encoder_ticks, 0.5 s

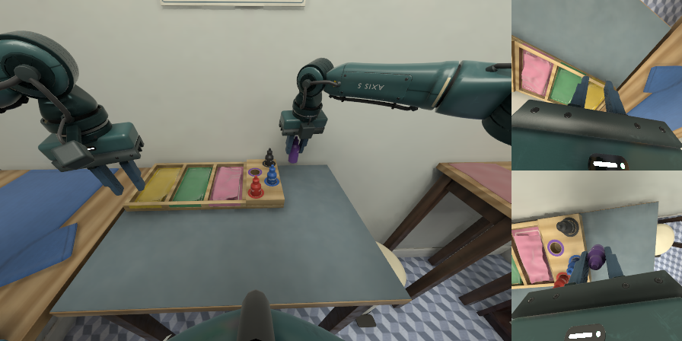R joints 113 26 -107 80 -78 78 44, 573 -119 130, 24 3 -97, 13 -99 0, 29. L joints 123 63 -98 122 -71 97 -104, 369 254 163, 10 0 -99, -30 95 -3, 29. Torso joints 252. Base. Head 0 37. Camera 116 0 394, 80 0 -60, 0 -100 0
3337,2339,833,2953,1159,2930,2552,29,3443,2770,932,3433,1235,3156,868,29,252,0,0,2048,2048,2471

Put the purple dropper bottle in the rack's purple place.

3335,2233,842,2863,1170,2956,2634,25,3443,2771,932,3433,1235,3156,868,29,252,0,0,2048,2048,2472
